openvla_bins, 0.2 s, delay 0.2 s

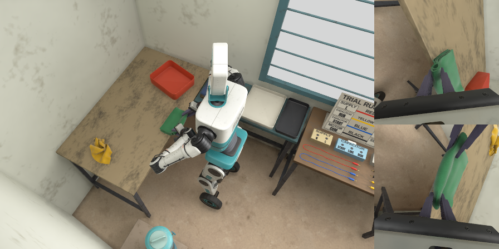R -16 -70 2123, -63 30 71, -75 -45 -48, 21. L -91 52 2054, -43 -3 90, -54 -79 -28, 23. Base. Camera 2596, -4 -52 -85

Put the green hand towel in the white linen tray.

125 124 121 128 128 128 24 126 122 122 128 128 128 28 128 128 128
